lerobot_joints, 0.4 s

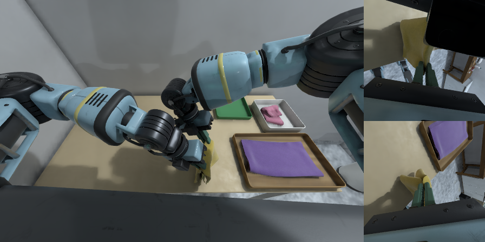R joints 130 1 -119 92 -63 96 96, 399 -74 168, -23 -52 -82, -22 -80 56, 5. L joints 111 26 -98 130 -103 50 -87, 306 -50 169, -6 -57 -82, -21 -80 57, 8. Torso joints 437. Base. Head 3 52. Camera 172 4 562, 62 3 -78, 5 -100 0
{"right_j1.pos": 130.1, "right_j2.pos": 1.4, "right_j3.pos": -119.3, "right_j4.pos": 91.8, "right_j5.pos": -63.1, "right_j6.pos": 95.6, "right_j7.pos": 96.4, "right_grip.pos": 4, "left_j1.pos": 110.9, "left_j2.pos": 26.1, "left_j3.pos": -98.4, "left_j4.pos": 129.8, "left_j5.pos": -103.4, "left_j6.pos": 49.5, "left_j7.pos": -86.7, "left_grip.pos": 7, "t1.pos": 437.2, "forward.pos": 0.0, "left.pos": 0.0, "turn_left.pos": 0.0, "pan.pos": 2.9, "tilt.pos": 51.6}

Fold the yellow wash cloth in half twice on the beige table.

{"right_j1.pos": 131.6, "right_j2.pos": 9.2, "right_j3.pos": -118.4, "right_j4.pos": 100.3, "right_j5.pos": -60.3, "right_j6.pos": 88.4, "right_j7.pos": 108.7, "right_grip.pos": 5, "left_j1.pos": 114.0, "left_j2.pos": 22.9, "left_j3.pos": -98.7, "left_j4.pos": 127.7, "left_j5.pos": -92.8, "left_j6.pos": 54.0, "left_j7.pos": -102.7, "left_grip.pos": 6, "t1.pos": 437.2, "forward.pos": 0.0, "left.pos": -0.1, "turn_left.pos": 0.0, "pan.pos": 3.0, "tilt.pos": 51.5}
